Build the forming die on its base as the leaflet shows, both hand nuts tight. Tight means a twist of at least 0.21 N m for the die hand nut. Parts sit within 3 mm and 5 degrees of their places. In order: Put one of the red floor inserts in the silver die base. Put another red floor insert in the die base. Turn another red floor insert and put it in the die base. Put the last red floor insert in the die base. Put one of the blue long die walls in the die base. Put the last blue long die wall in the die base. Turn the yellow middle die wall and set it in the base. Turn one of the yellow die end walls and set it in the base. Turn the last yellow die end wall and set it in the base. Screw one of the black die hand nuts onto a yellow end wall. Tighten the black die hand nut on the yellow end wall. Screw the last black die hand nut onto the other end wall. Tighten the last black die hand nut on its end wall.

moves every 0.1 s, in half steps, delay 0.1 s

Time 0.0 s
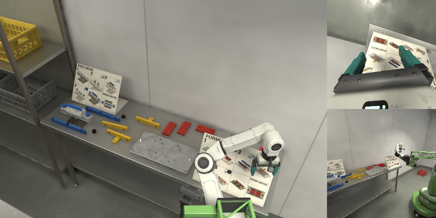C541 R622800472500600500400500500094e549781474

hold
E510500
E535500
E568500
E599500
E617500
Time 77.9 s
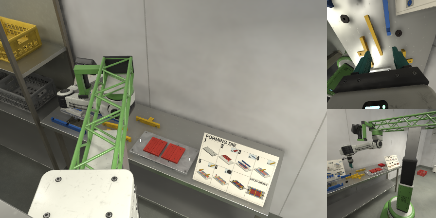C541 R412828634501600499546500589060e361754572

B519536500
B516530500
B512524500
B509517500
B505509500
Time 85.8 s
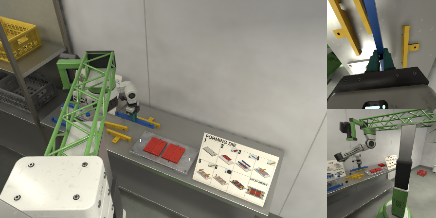C541 R449843620500600500546500589016e366775607

R576496453
R576498453
R578498452
R578498450
R578498450
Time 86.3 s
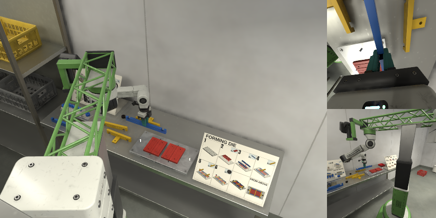C541 R469843607500600500546500589016e385783615

R576498453
R575498455
R575496455
R576496453
R576498453e592514503
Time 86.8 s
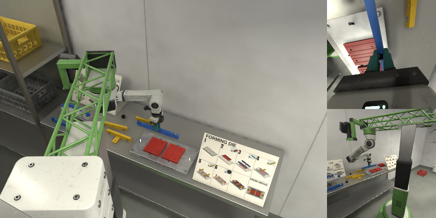C541 R491843593500600500546500589016e413791619

R575500453e589510499
R566510460e577512492
R555522467e560514486
R532534479e531516485
R513542493e507516488
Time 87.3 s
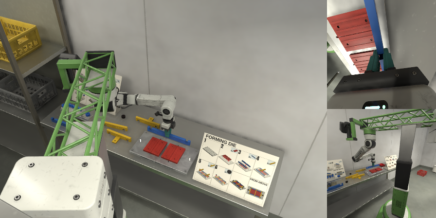C541 R506847584500600499546500589016e429794617

R500538500e493514489
R498526501e494508493
R500510500
R500502500
hold
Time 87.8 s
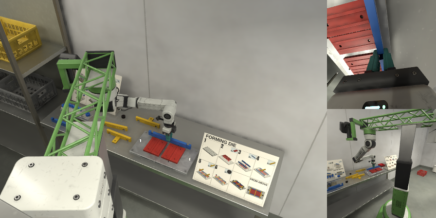C541 R507855584500600499546500589016e430797615

hold
R500498500
R500500500
R500504500
R500506500
R500508500
R499510498
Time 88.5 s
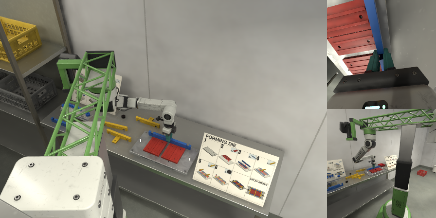C541 R507856584500600500546500589016e430797615

R498510501
R498508501
R500504500501498502500
R500502500
R500500500500500500500
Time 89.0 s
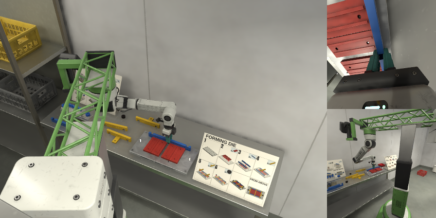C541 R507859584500600500546500589016e430798614

hold
hold
R498502501500500500514
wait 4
R500502500
hold
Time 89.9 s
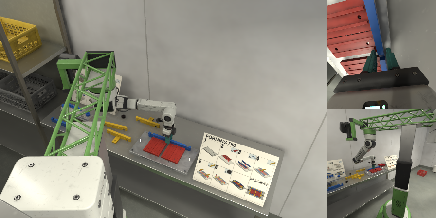C541 R506859584500600500546500589030e429798614

hold
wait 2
R500488500
R500474500
R500460500
R498450499
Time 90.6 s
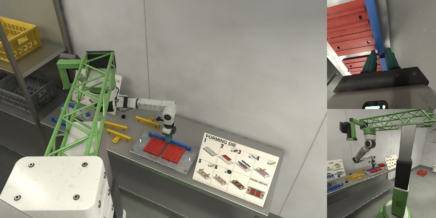C541 R506856584500600500546500589030e430798614

R486440502
R468438504
R440454510
R419476513e416486510
R405492517e400486504
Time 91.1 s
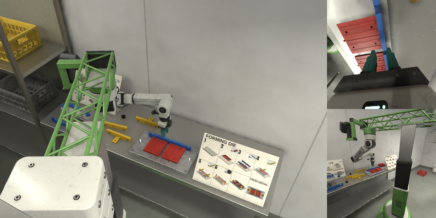C541 R497842585500600500546500589030e424794618

R403498515e394484497
R403500515
R404502513
R403502515
R403500515
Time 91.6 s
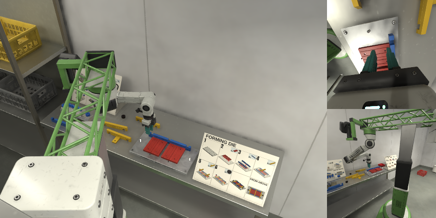C541 R472842590500600500546500589030e397789617

R403500515
R405500517
R405500517
R405498515
R405500515
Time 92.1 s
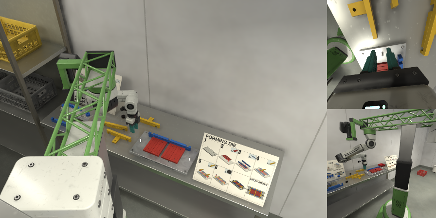C541 R447842594500600500546500589030e368778607

R405500515
R403502515498498501500
R403502515
R403502517
R405500515e444444415
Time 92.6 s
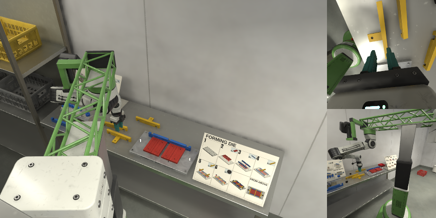C541 R421843598500600499545501589030e345761589

R405500515e452472397
R405502515e459502378
R405502517e470494394
R404500519e481488412
R404500521e484492417
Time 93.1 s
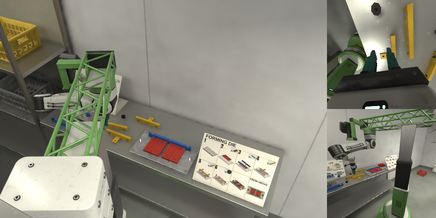C541 R396843603500600499545501589030e333754562

R404500521
R405502525
R406502527
R406502529
R407502531
